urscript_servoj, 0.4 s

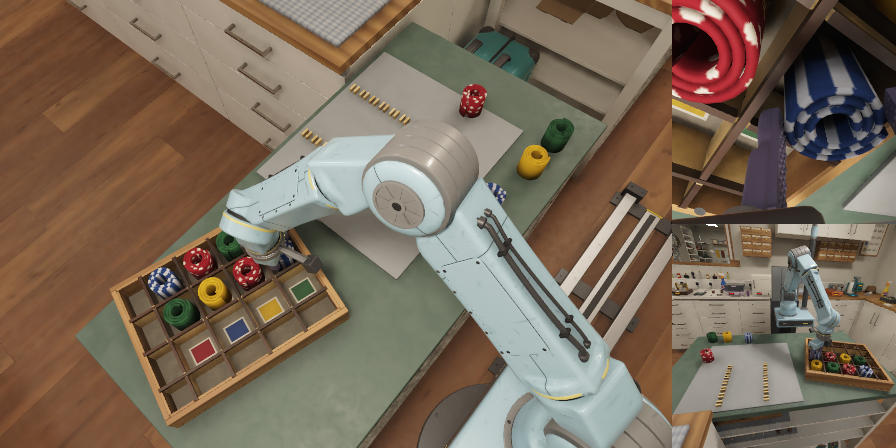R joints 7 50 23 93 -40 50 -14, 615 70 68, 0 -1 -100, 48 -88 1, 52. Torso joints 529. Base. Camera 259 210 910, 34 -29 -89, -75 -66 -7
servoj([0.1269, 0.8684, 0.3977, 1.6256, -0.6919, 0.8696, -0.2391])
rq_move(70)
set_torso([0.529])
set_base([0.000, 0.000, 0.0000])

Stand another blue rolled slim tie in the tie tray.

rq_move(16)
